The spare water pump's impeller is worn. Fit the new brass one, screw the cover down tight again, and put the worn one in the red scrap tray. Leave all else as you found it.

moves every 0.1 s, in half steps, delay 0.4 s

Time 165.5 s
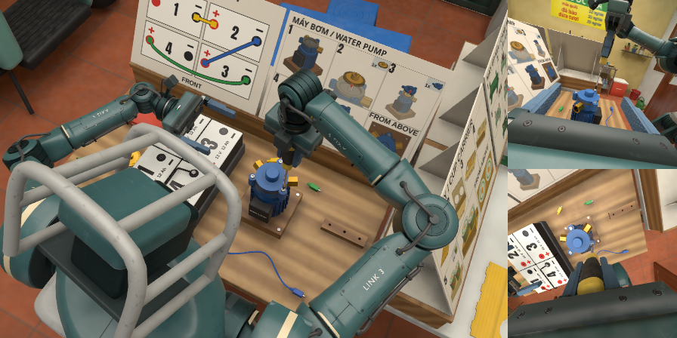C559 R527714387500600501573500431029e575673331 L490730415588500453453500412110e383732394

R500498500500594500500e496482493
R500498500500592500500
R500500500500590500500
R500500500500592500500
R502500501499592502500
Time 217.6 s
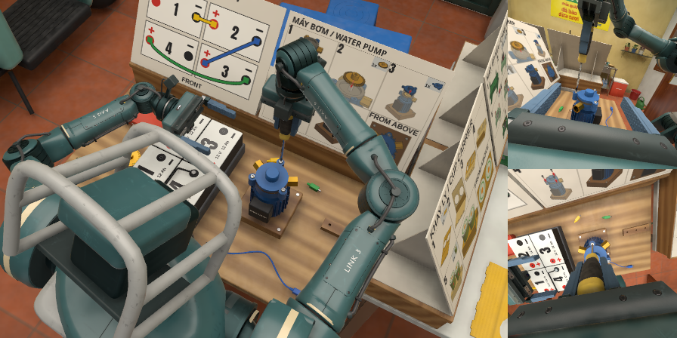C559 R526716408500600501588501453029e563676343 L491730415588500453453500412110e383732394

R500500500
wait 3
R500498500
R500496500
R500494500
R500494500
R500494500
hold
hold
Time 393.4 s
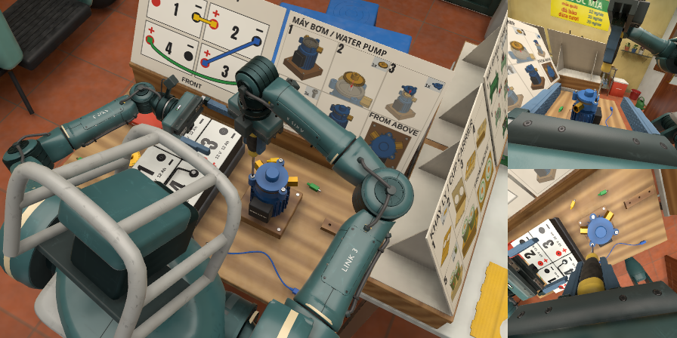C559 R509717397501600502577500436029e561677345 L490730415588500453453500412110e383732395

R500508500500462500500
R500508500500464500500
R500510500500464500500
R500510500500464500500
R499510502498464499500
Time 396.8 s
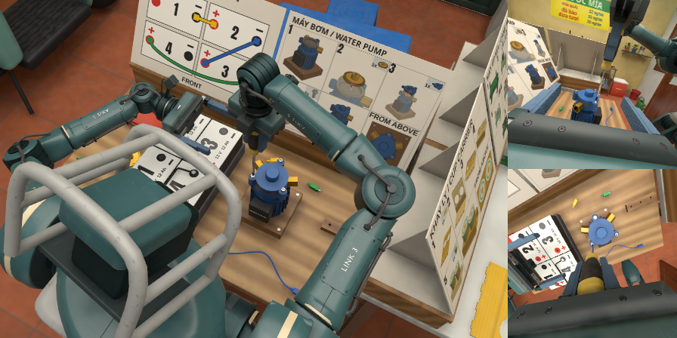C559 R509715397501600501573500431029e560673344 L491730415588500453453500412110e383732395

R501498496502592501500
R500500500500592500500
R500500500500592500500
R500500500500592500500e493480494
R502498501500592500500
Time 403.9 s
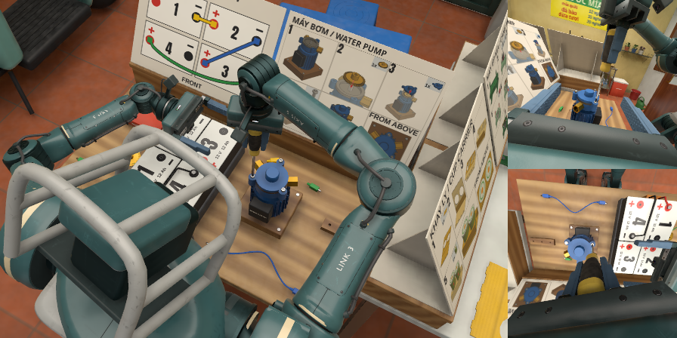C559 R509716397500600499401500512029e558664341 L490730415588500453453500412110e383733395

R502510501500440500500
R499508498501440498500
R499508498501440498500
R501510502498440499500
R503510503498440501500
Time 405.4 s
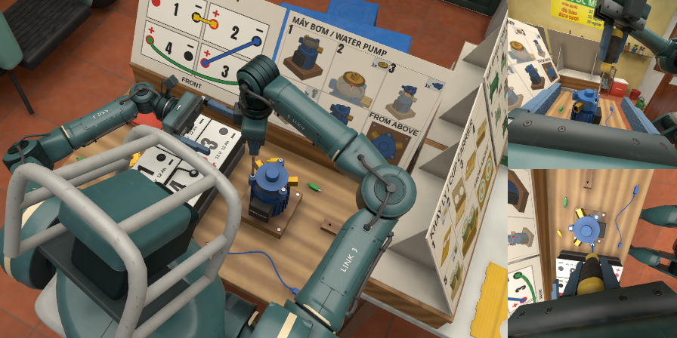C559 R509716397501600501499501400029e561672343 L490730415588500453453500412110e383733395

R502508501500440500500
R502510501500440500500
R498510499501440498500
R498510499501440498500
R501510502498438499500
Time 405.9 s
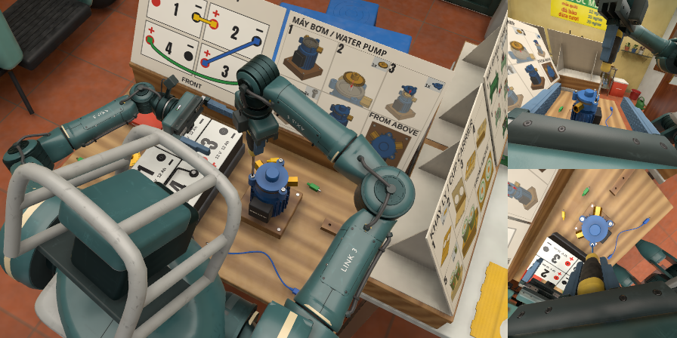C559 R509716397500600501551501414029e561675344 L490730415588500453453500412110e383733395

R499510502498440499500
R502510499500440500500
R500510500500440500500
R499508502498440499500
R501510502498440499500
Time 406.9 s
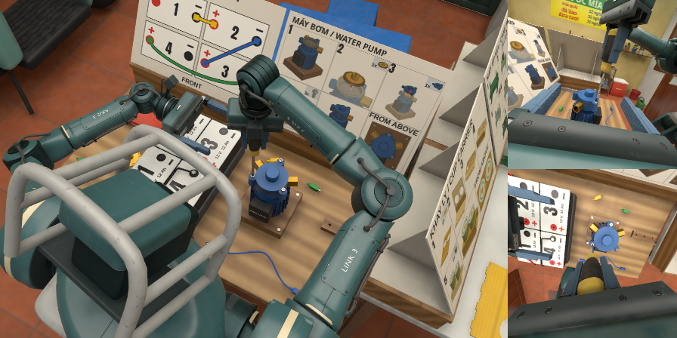C559 R509716397500600501600500504029e561678345 L490730415588500453453500412110e383733395

R501496498500504500500
R502494501
R499494502
hold
hold
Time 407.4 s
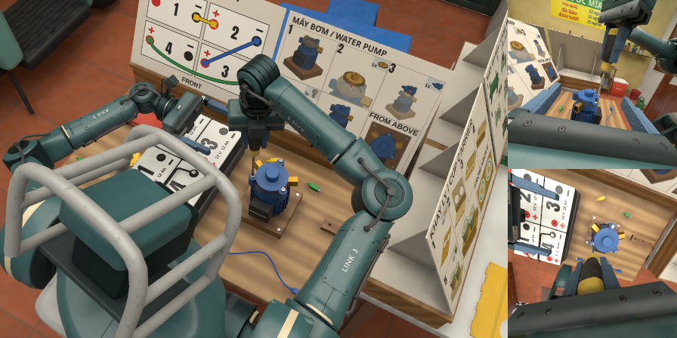C559 R509716397500600501600500503029e561678345 L491730415588500453453500412110e383733395

hold
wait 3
Re499490498
R500500500500520500500e500476494
R500498500500556500500
R500498500500584500500
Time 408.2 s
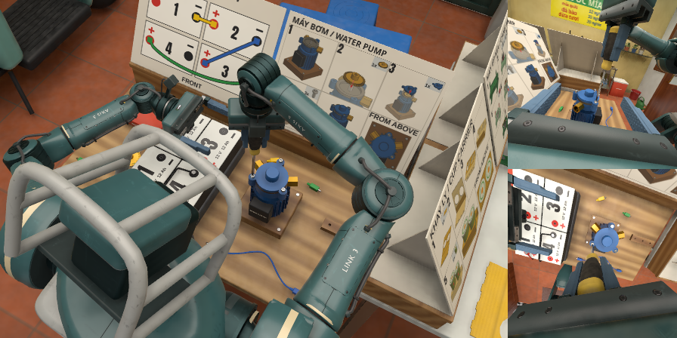C559 R509715397500600501600500503029e561677345 L491730415588500453453500412110e383732395

R500500500500592500500
R499500502500592500500e497484495
R500500500500592500500
R500500500500592500500
R500500500500592500500
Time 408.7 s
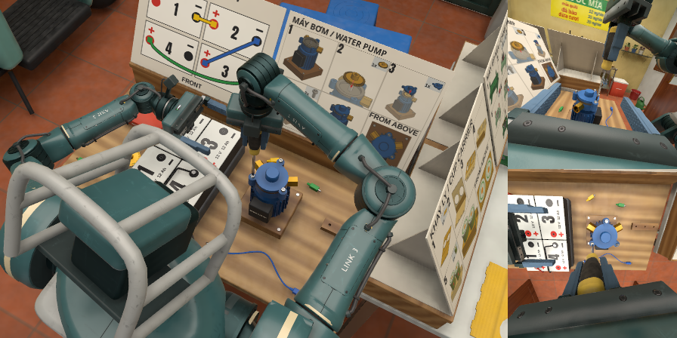C559 R509715397500600501595500468029e561673344 L491730415588500453453500412110e383732395

R500498500500592500500
R500498500500592500500
R501500498502592501500
R501500498502592501500e498480493
R500500500500592500500
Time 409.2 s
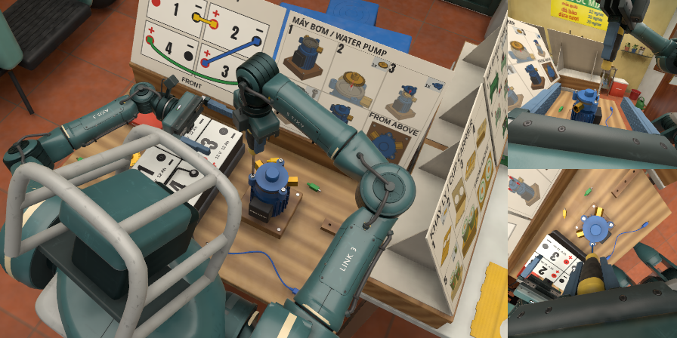C559 R509715397501600500530500405029e560669343 L491730415588500453453500412110e383733395

R498498501500592500500
R500500500500594500500
R500500500500592500500
R500500500500592500500
R500500500500592500500
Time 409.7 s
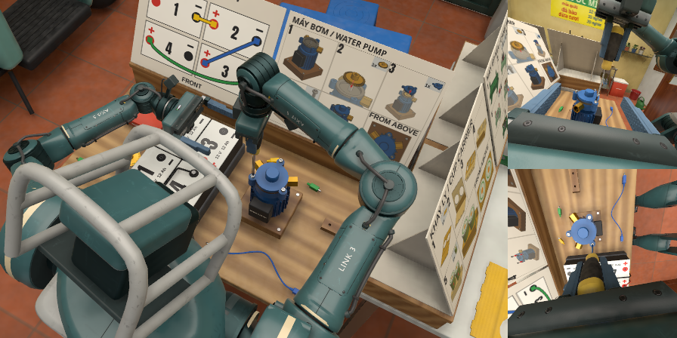C559 R509715397501600500448500414029e559665342 L491730415588500453453500412110e383733395

R500500500500592500500
R500498500500592500500
R500498500500592500500
R500500500500592500500
R500500500500592500500
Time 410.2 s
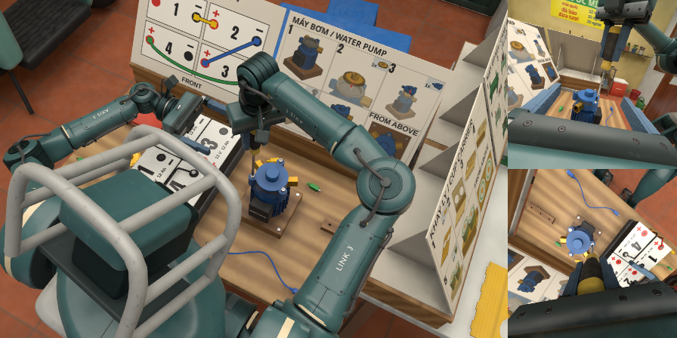C559 R509715397500600499402500483029e558661340 L491730415588500453453500412110e383733395

R501500498500592500500
R500498500500592500500
R500500500500594500500
R500500500500594500500
R499500498500592500500
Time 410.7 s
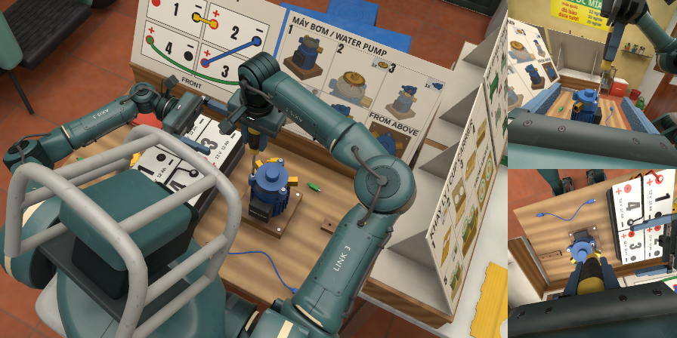C559 R509715397499600499417500556029e557658339 L491730415588500453453500412110e383733395

R500498500500570500500
R500498500500536500500
hold
R500500500
hold
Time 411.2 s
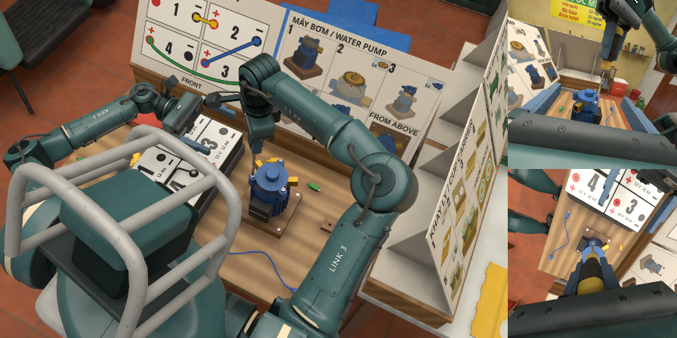C559 R509715397499600500488500599029e554653337 L491730415588500453453500412110e383733395

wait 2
R500502500
R500504500
R500506500
R500506500
R500506500
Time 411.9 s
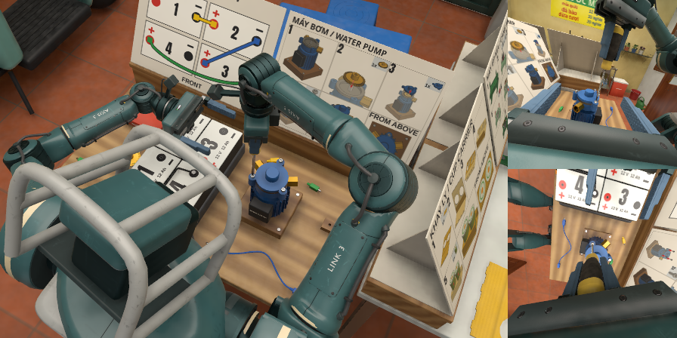C559 R509715397499600500504500600029e554652337 L491730415588500453453500412110e383733395

R500506500
hold
hold
hold
hold
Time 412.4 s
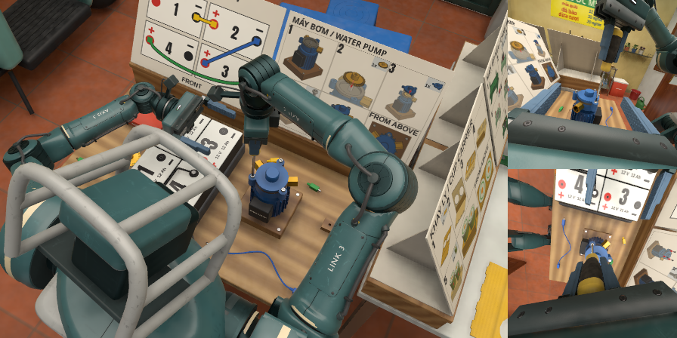C559 R509716397499600500503500600029e554652337 L490730415588500453453500412110e383733395

hold
R500506500
hold
R500508500
hold
R500510500500496500500
R501510498500476500500
R499510502498454499500
R499508502498444499500
R501508498500442500500
R502508499499440502500
R504508499499440502500
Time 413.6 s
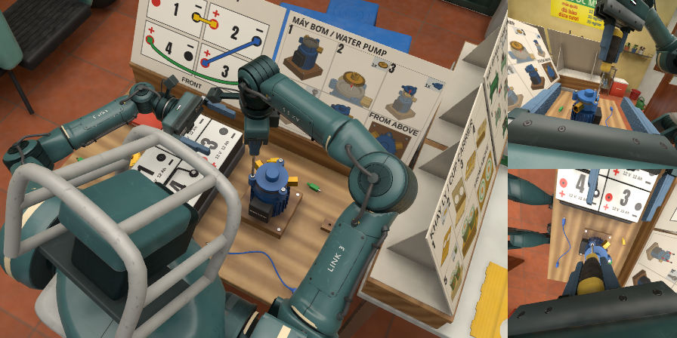C559 R509716397499600500497500600029e554653337 L490730415588500453453500412110e383733395

R499508502498440499500
R498510501499440498500
R502508499500440500500
R504508499499440502500
R501508498500440500500
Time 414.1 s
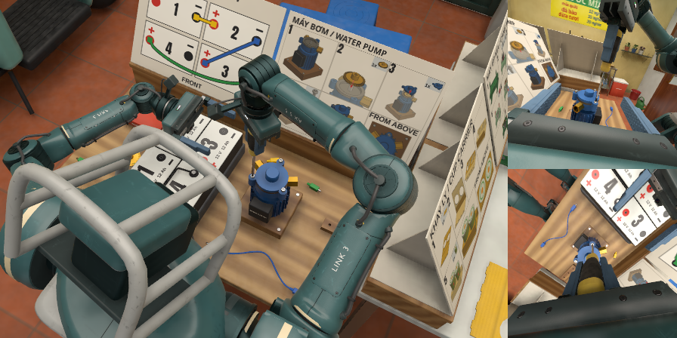C559 R509716397499600500447500585029e556657338 L490730415588500453453500412110e383733395

R498510501499440498500
R501508502498440499500
R504508499499440502500
R501508498500440500500
R498510499501440498500
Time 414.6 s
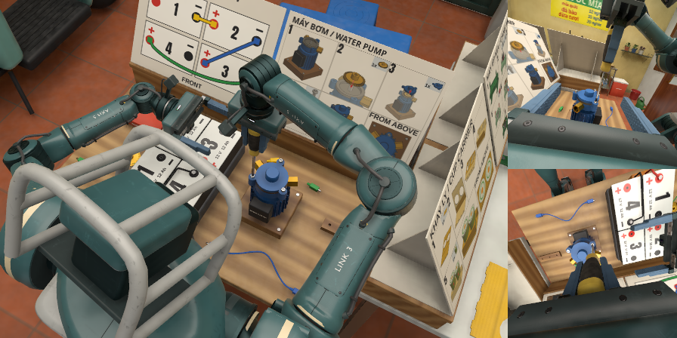C559 R509716397499600500411500545029e558660340 L491730415588500453453500412110e383733395

R501508502498440499500
R503508503498440501500
R501508498500440500500
R500510500500440500500
R502508501500440500500
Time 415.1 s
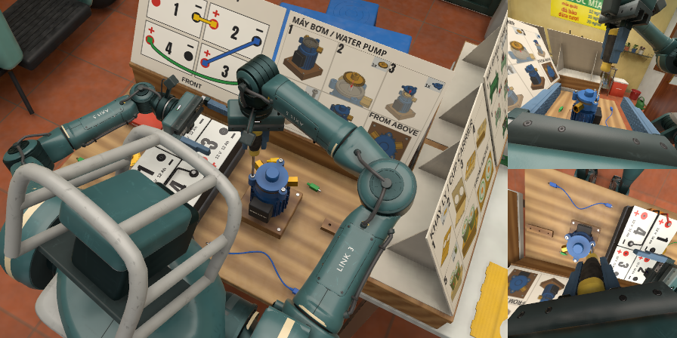C559 R509716397501600500401501487029e559664341 L490730415588500453453500412110e383733395

R499508502498440499500
R502508501500440500500
R500510500500442500500
R500508500500440500500
R499508502498440499500
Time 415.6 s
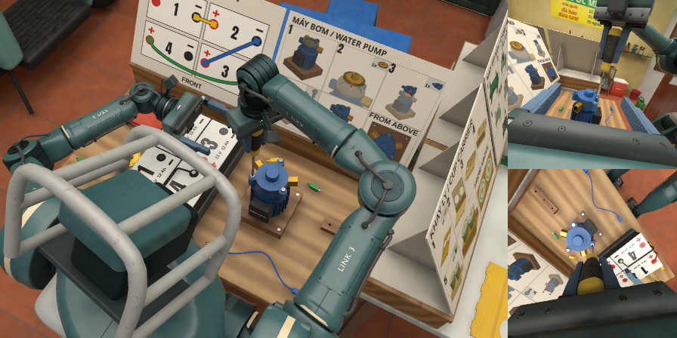C559 R509716397501600500422500437029e559667342 L490730415588500453453500412110e383733395

R499508502498440499500
R504510501499440502500
R504508501499440502500
R500508500500440500500
R498508499501440498500
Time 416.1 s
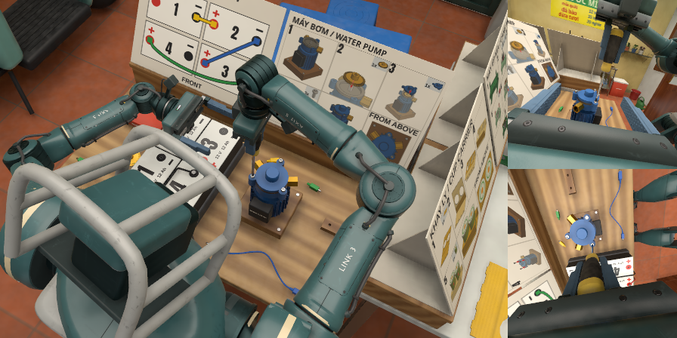C559 R509716397502600500465500406029e559670343 L490730415588500453453500412110e383733395

R500510500500440500500
R504508501499440502500
R499508502498440499500
R499508502498440499500
R500510500500440500500
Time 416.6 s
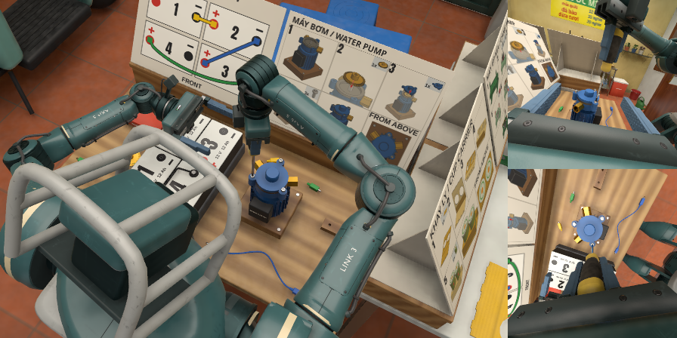C559 R509716397501600501519501402029e560672344 L490730415588500453453500412110e383733395

R500508500500440500500
R500508500500440500500
R502508499500440500500
R504510499499440502500
R499510502498440499500
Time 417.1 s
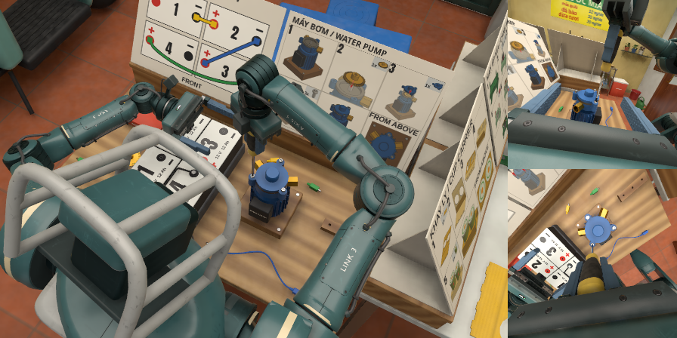C559 R509716397501600501567500426029e561674344 L490730415588500453453500412110e383733395

R501508502498440499500
R501508502498440499500
R502508499500446500500
R499500498501468498500
R502498499500492500500
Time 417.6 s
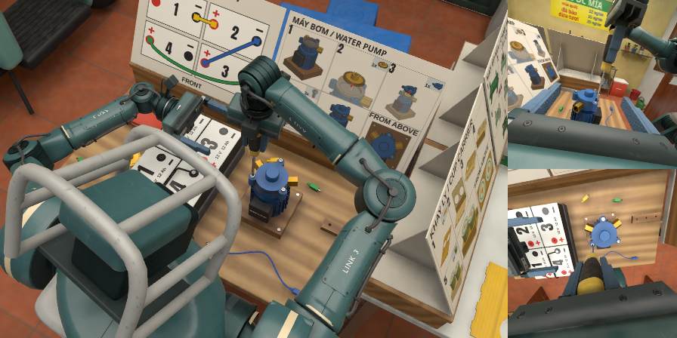C559 R509716397500600502594501466029e561676344 L491730415588500453453500412110e383733395

R501498502498506499500
R501496502498510499500
R500496500
R500494500
hold
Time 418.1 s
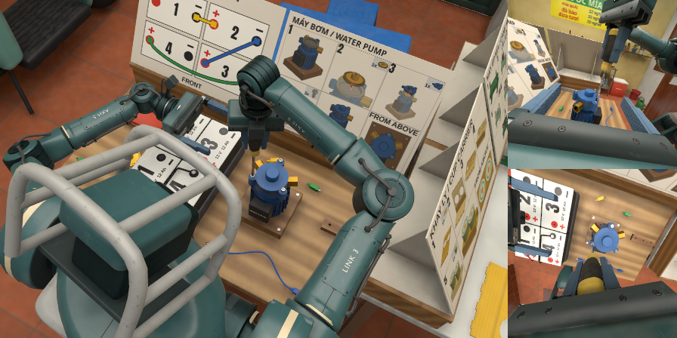C559 R509716397500600501600500501029e561677345 L490730415588500453453500412110e383733395

R500496500
R500496500
hold
hold
hold
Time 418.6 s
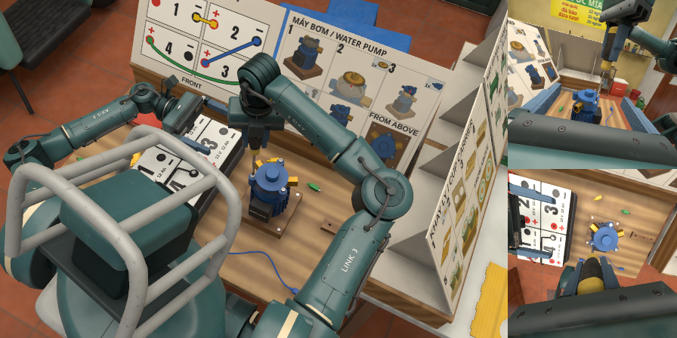C559 R509715397500600501600500496029e561677345 L491730415588500453453500412110e383733395

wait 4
R500500500500520500500
R500500500500556500500
R500498500500584500500
R502500501500592500500
R501500498502592501500
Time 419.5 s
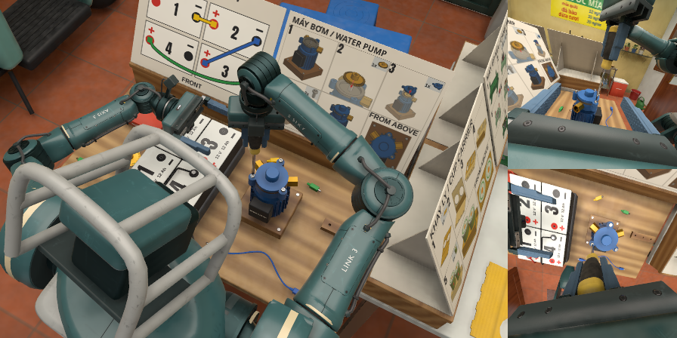C559 R509715397500600501600500491029e560676345 L491730415588500453453500412110e383733395

R501498496502592501500
R501498498500592500500
R500500500500592500500
R498500501500592500500
R500500500500592500500
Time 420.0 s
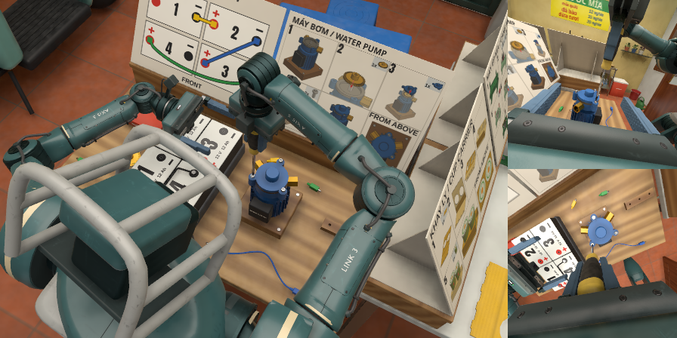C559 R509715397501600501562501422029e561674344 L491730415588500453453500412110e383733395

R500500500500592500500e497482495
R500498500500592500500
R500498500500592500500
R500500500500592500500
R500500500500594500500
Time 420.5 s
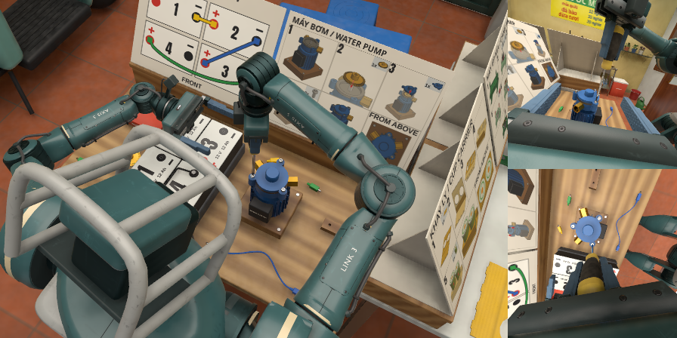C559 R509715397501600500490500400029e560672344 L491730415588500453453500412110e383733395

R500498500500592500500
R500500500500592500500
R500500500500592500500
R500498500500594500500e496478493
R500498500500594500500
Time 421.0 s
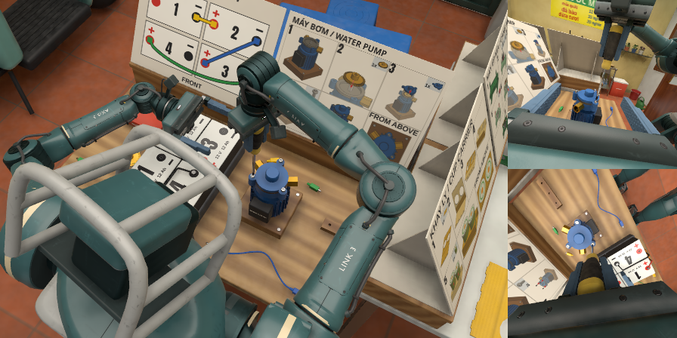C559 R509715397501600499419500442029e559668343 L491730415588500453453500412110e383733395

R500500500500592500500
R500500500500592500500
R500500500500592500500
R500500500500592500500
R501500498500594500500
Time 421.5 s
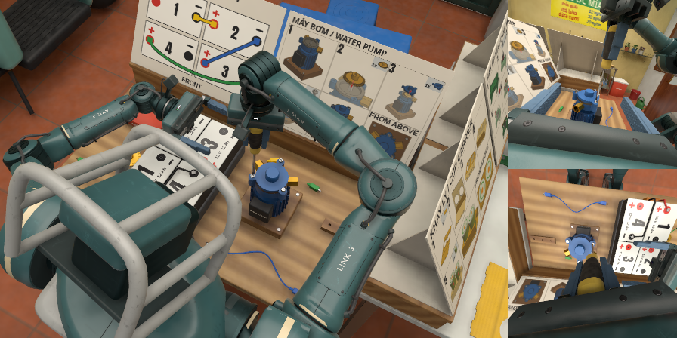C559 R509715397500600499403500523029e559664341 L490730415588500453453500412110e383733395

R500498500500592500500
R500498500500592500500
R498500499500592500500e486474492
R500500500500572500500
R500498500500536500500
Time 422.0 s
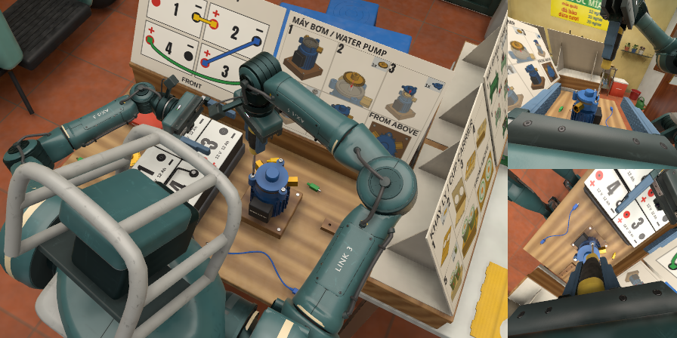C559 R509715397499600500461500592029e557658339 L491730415588500453453500412110e383733395

R500498500500510500500
hold
hold
hold
hold
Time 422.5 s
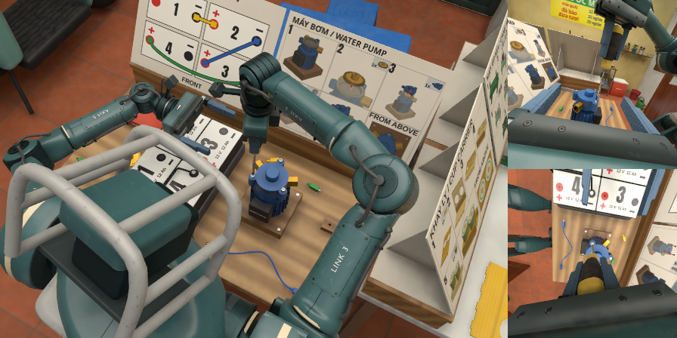C559 R509715397499600500510500599029e555655337 L491730415588500453453500412110e383733395

hold
R498500499
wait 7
R499500502
R499504502
R500506500
R501506498
R500504500
R500506500
R500506500
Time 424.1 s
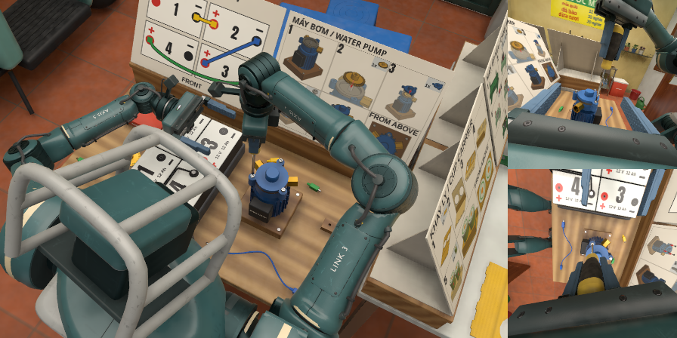C559 R509715397499600500510500599029e555655338 L491730415588500453453500412110e383733395

hold
hold
hold
hold
hold
hold
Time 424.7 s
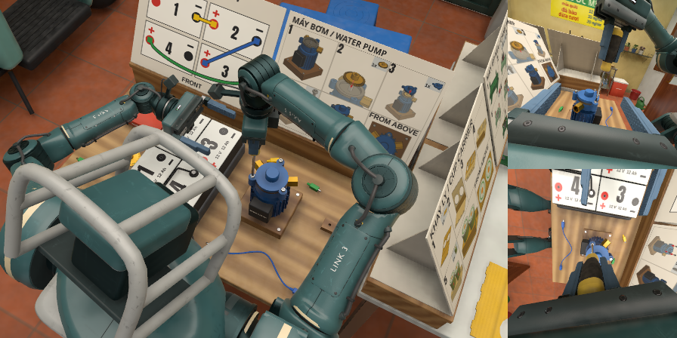C559 R509716397499600500510500599029e555655338 L490730415588500453453500412110e383733395

R500508500
hold
R500508500
R500508500500488500500
R500508500500464500500
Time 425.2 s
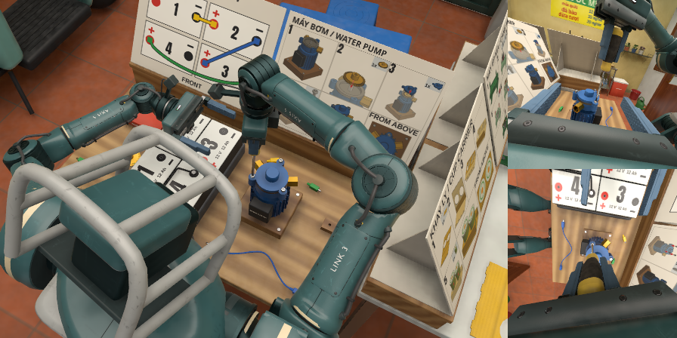C559 R509716397499600500510500599029e555655338 L491730415588500453453500412110e383733395

R499510502498446499500
R499510502498440499500
R501510498500440500500
R502508501499440502500
R504508501499440502500
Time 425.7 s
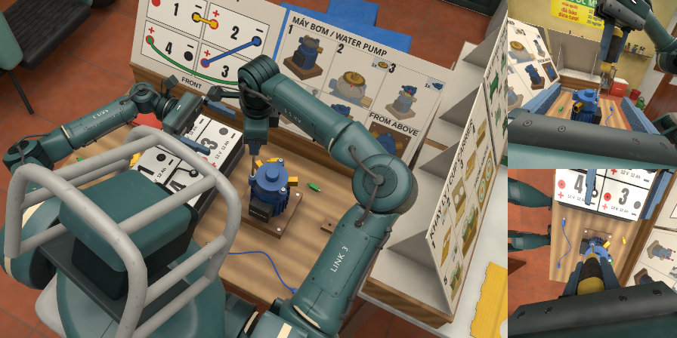C559 R509716397499600500499500600029e556656338 L490730415588500453453500412110e383733395

R501510498500440500500
R498510499501440498500
R502508501500440500500
R499508502498442499500
R501510498500440500500
